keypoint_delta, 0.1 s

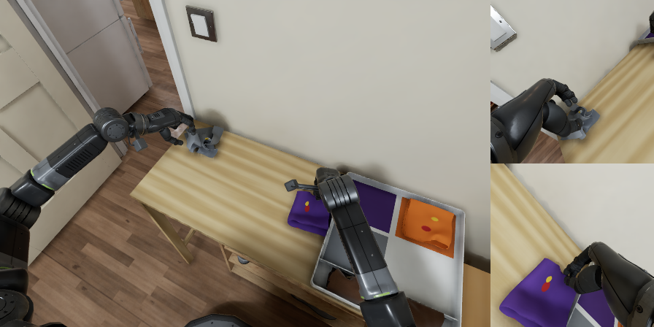R 183 712 395, 1 100 2, 20 -2 98, 0, tips 15 36 125, 24 49 125, 6 51 125, -10 42 56, -22 42 51. L -219 621 559, 31 94 16, -71 34 -62, 33, tips 15 -23 124, 24 -71 125, 6 -71 125, -10 -40 66, -21 -39 59. Base. Camera 1613, -4 81 58, 100 5 0

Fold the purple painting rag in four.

R492487496501501508502499508t501512496i498495498m500495498r500501499l500500500 L500500500503499503497502497t500500500r500500500l501500500 B500500500
